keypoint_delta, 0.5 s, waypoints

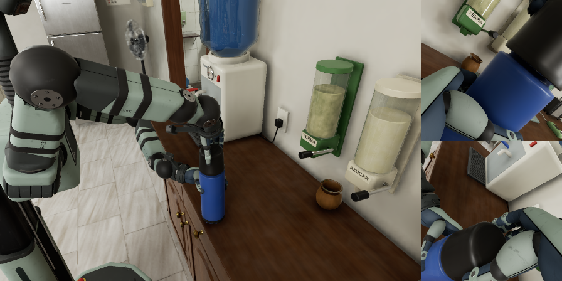R -12 420 625, 1 100 0, 19 -1 98, 66, tips 10 0 105, 19 78 106, 3 78 105, -11 74 102. L -6 539 619, 45 0 -89, -89 0 -45, 65, tips 13 1 104, 17 -79 107, 4 -75 105, -10 -76 102. Camera 674, -2 52 86, 100 3 0

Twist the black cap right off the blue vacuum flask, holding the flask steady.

R501500500518500494477501506t500498500i500501500m500500501r500501500 L499500500512500506488499493t497459495i500517501m500517498r501511500
